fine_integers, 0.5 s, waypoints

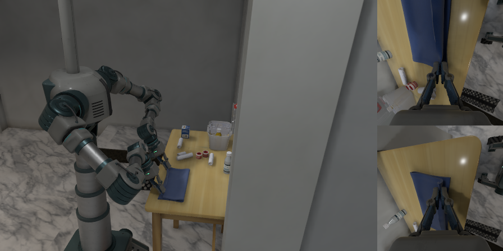R 358 -39 32, 50 -3 -87, -87 1 -50, 3. L 351 159 32, 51 -2 -86, -86 1 -51, 3. Base. Camera 583 -1177 909, -9 90 -43, 99 11 4
35842,-3921,3249,-19165,19558,-5450,314,35102,15909,3189,-19084,19406,-5460,294,0,0,0

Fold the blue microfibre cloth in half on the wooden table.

35939,-3933,3292,-19179,19565,-5451,2831,35127,15964,3214,-19098,19414,-5462,2811,3,13,0
